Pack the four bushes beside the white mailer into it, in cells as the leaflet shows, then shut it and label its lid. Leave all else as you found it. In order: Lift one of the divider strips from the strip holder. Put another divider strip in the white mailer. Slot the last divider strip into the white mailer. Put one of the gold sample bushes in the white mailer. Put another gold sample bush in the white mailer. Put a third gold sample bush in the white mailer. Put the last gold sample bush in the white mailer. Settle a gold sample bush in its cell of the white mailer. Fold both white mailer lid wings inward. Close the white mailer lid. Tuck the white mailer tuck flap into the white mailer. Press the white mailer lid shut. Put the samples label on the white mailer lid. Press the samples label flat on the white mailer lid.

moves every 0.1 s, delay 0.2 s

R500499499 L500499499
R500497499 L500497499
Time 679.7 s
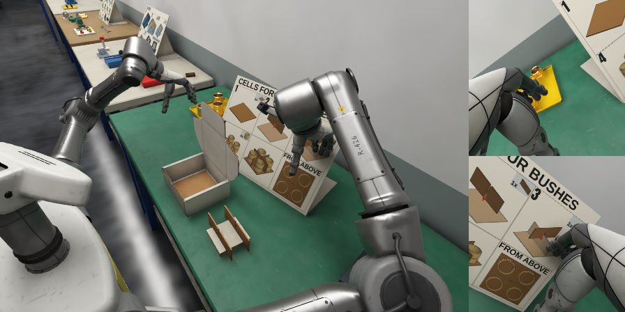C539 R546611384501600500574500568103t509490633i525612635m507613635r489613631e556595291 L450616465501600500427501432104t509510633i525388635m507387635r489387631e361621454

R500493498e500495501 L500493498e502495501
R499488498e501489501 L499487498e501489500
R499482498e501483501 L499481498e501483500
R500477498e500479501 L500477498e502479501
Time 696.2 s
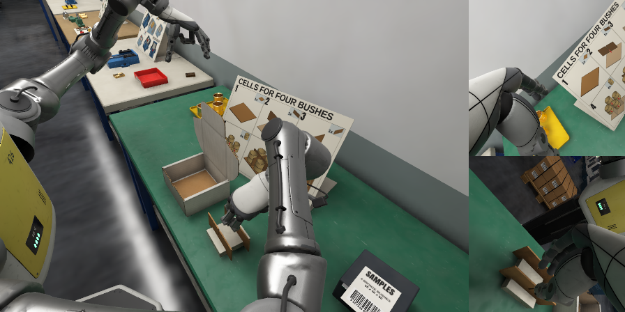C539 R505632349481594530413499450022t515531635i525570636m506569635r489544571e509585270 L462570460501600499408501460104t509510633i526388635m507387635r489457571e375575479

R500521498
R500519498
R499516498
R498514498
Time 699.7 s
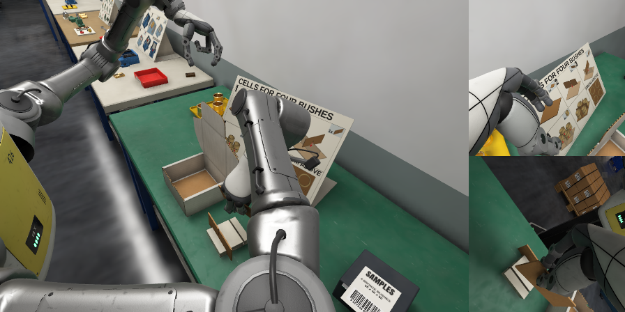C539 R506620353497595532430521432000t517544634i526558636m507559635r489546560e509569272 L476569447509587452404496474048t513481634i526417636m506417635r489457571e381582479

R499477504503486486500t501513496e496478505 L516498483483504495500t501492500i500506500m500505500
R499477504503487486500t501513496e497484504 L516499483483504495500t500498500i500504500m500504500
R499477505503487486500t501513496e497486504 L517500483483505496500t500497500i500504500
R500477505503487486500t501513495e494477503 L517500483483505496500t500495499m500504499r500500499
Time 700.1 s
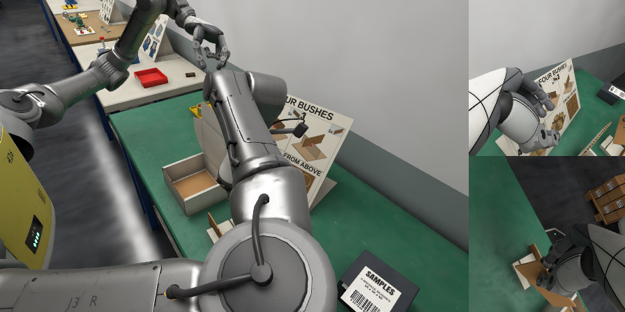C539 R507611355509593536450536421000t517544634i526558636m507558635r489546560e507558274 L483568440510572431402496481028t515471634i526426635m506428635r489457571e387590477

R500478504503486486500t501513495e492474501 L517501483483504496500t500500501i500501500m501500500r501500500
R500477504503486486500t501513495e493479499 L516500483483504495500t500499500m500501500
R499477503503487487500t501513495 L516500482482504495500t500501500m500499500r500500501
R499477503503487487500t501513495 L517501482482504496500m500499500
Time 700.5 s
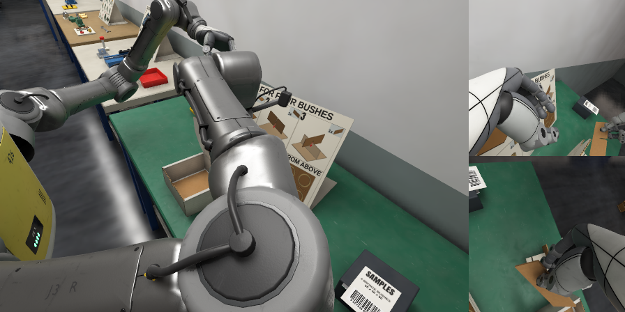C539 R508601358520588543475547415000t517544634i526558636m507558635r489546560e505548274 L491568433508552415401497489023t515469634i526429635m507430635r489457571e394600474

R500478504503487486500t501513496 L518502482483504496500
R500478504503487486500t501513496 L517501482483504496500
R500478504503486486500t501513496 L517501482482504496500
R500478503503486486500t501513495 L517501482482504496500
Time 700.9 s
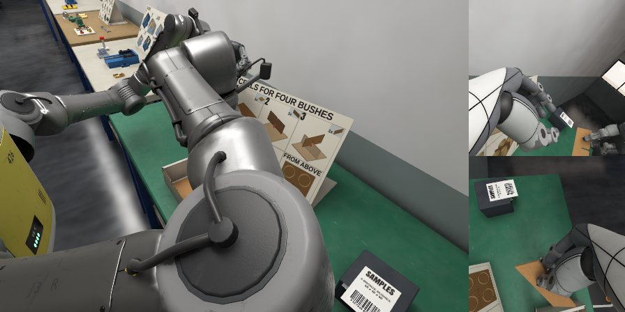C539 R508592361527581551501553415000t517544634i526558636m507558635r489546560e503543273 L498567426505529404400502495024t515469634i526429635m507429635r489457572e401610468

R500478504503487486500t501513495 L515501482484504496500
R500478504503487486500t501513495 L513500484487504496500
R500479505503486486500t501513495 L509500489491502498500
R500479506503486486500t501513495 L504499494496501499500
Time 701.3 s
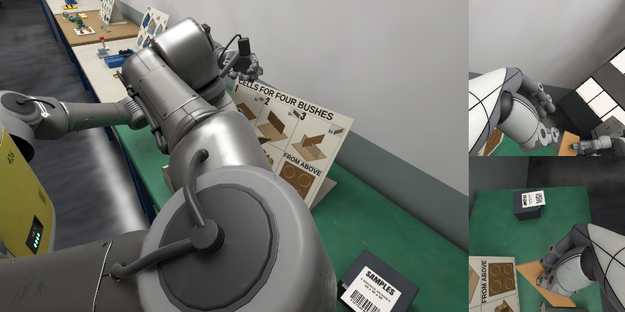C539 R509582364532573560528553420000t517544634i526558636m507558635r489546560e501540271 L505567419500505400400507501024t515469634i526429635m507429635r489457572e409621460

R500480507503487487500t501513496
R499481508504487487500t501513496 L498499499
R499482509504486486500t501513496
R499483510503486486500t501513495
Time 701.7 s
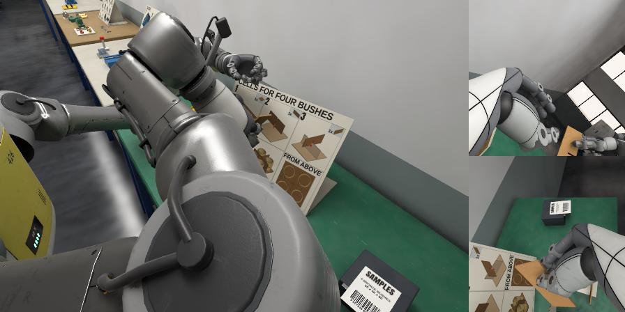C539 R509573367532565569553548430000t517544634i526558636m507558635r489546560e501539268 L506567417498499400400508502024t515469634i526429635m507429635r489457572e412624457

R499484511503487486500t501513495e500501495
R498485513504487486500t500513495e493486491
R497486514504486486500t500513495e483468488
R497486514504486486500t500513495e479464488
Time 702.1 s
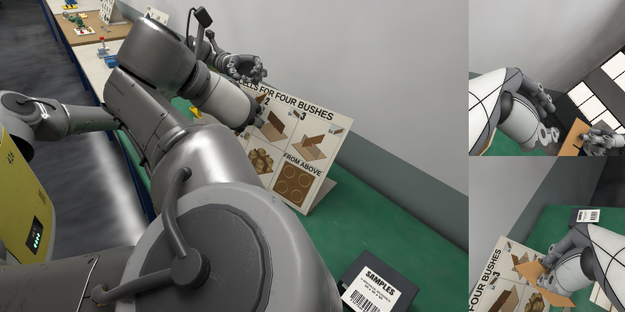C539 R509566373530555578574537445000t517544634i526558636m507558635r489546560e500539266 L506567417498499400400508502024t515469634i526429635m507429635r489457572e412624457

R497487515503486486500t500513496e482471493
R498489516503486487500t500513496e488481497
R498490518503486487500t500513496e493488500
R498490518504486487500t500513495e496494502
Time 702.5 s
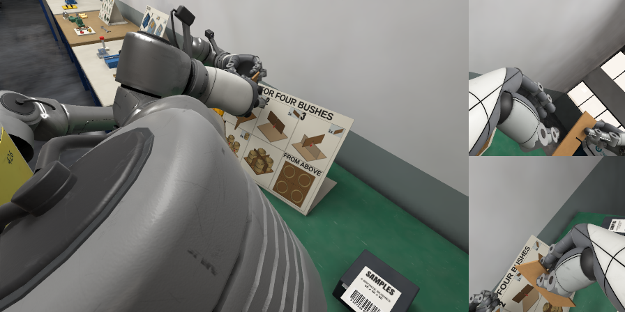C539 R508560381524547585590522463000t517544634i525558636m507558635r489546560e493526263 L506567417498499400400508502024t515469634i526429635m507429635r489457572e412624457

R497490518504486486500t500513495e499498503
R497490518504487486500t500513495e501501504
R497490517503487488500t500513495e503503504
R498491515503489490500t500513496e504505503
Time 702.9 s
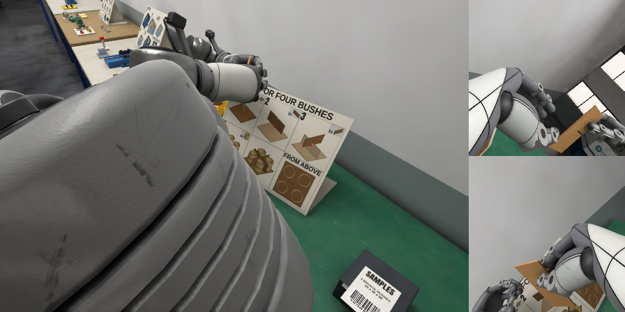C539 R507556389514539591598505482000t517544634i525558636m507558635r489546560e490521263 L506567417498499400400508502024t515469634i526429635m507429635r489457572e412624457

R499494510502492493500t500513496e504506503
R499497504t500513496e503505501
R499498499501499499500t500513495e503503501
R499498498t500513495e502502501
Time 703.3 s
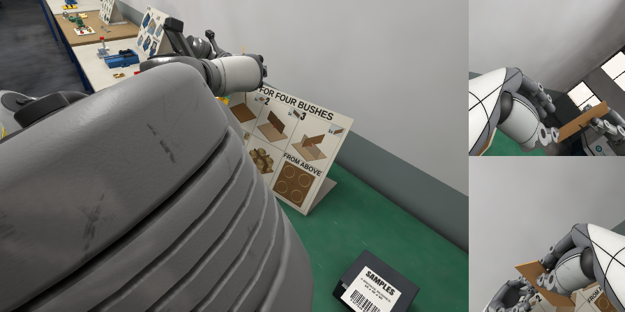C539 R506553395507535593600492496000t517544635i525558636m507558635r489546560e491522265 L506567417498499400400508502024t515469634i526429635m507429635r489457572e412624457

Rt500513495
Rt500513495
Rt500513496
Rt500513496 L499498498
Rt500513496
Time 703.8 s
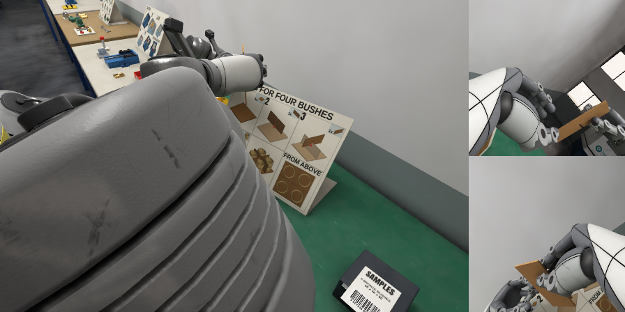C539 R505553395507535594600492496000t517544634i525558636m507558635r489546560e491522264 L506567417498499400400508502024t515469634i526429635m507429635r489457572e412624457

Rt500513495
Rt500513495
Rt500513495
Rt500513495 L499499497
Rt500513495 L498498488501498500500
Rt500513496 L497497479503497500500
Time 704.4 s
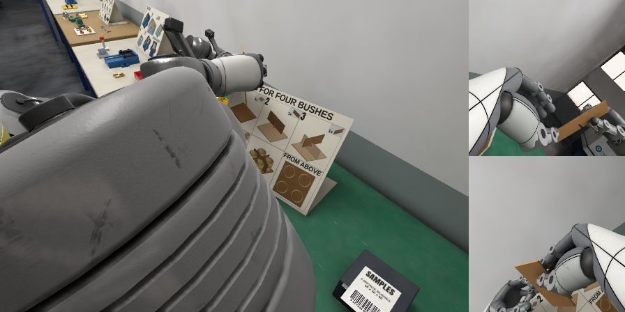C539 R505553395507535594600492496000t517544634i525558636m507558635r489546560e491522264 L506567417498499400400508502024t515469634i526429635m507429635r489457572e412624457

Rt500513496 L497496476503497500500
Rt500513496 L497497477
Rt500513495 L498499480501499501500
Rt500513495 L499500483
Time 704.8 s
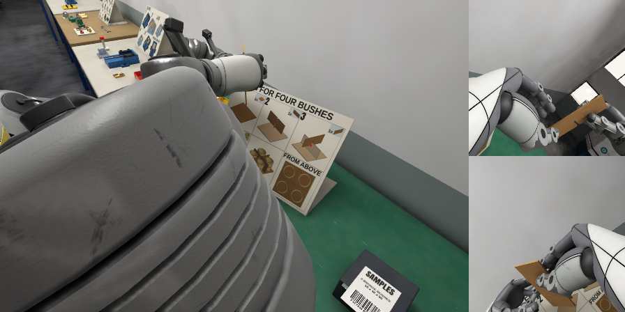C539 R505553395507535594600492496000t517544634i525558636m507558635r489546560e491522264 L506566412501502400400508500024t515469634i526429635m507429635r489457572e411624457

Rt500513495 L499500489
Rt500513495
Rt500513496
Rt500513496
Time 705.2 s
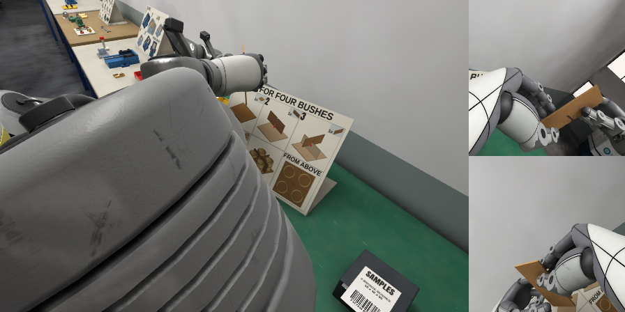C539 R506553395507535594600492496000t517544634i525558636m507558635r489546560e491522264 L506566404502503400400507498024t515469634i526429635m507429635r489457572e411625457

Rt500513496 Li500501500m500501500
Rt500513495 Lt501496500i500504500m500505500
Rt500513495
Rt500513495 Li500505500m500505500
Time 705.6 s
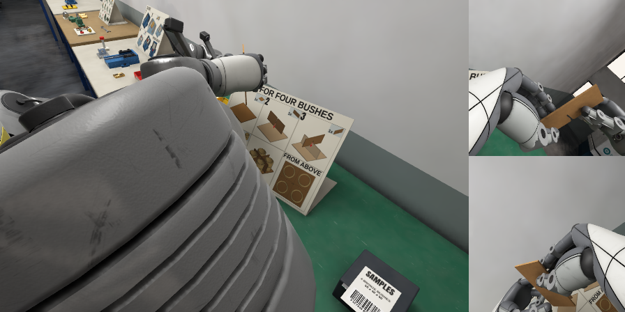C539 R505553395507535594600492496000t517544635i525558636m507558635r489546560e491522264 L505566404502503400400507498024t515469634i526430635m507429635r489457572e411625457

Rt499513495 Lt500497500i500505500m500505500
Rt499513496 Li500505500m500505500
Rt499513496 Lt500497500i500505500m500505500
Rt499513496 Lt500497500i500505500m500505500
